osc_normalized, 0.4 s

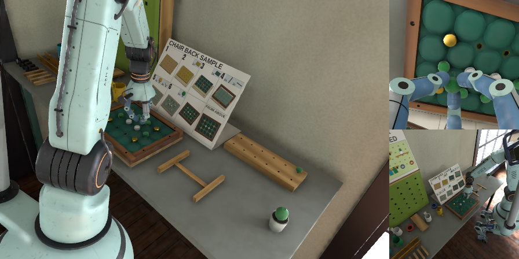R 326 126 105, 0 -1 -100, 48 88 -1, 14, tips 0 -15 146, 11 7 146, -15 9 147. Base. Camera -320 -393 678, 73 35 -59, 50 -86 12

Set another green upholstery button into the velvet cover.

[-0.119, 0.473, -0.068, -0.003, 0.000, 0.011, 1.00, 0.000, 0.000, 0.000, 0.000, 0.000, 0.000, 0.000, 0.000, 0.000, 0.000, 0.000, 0.000]
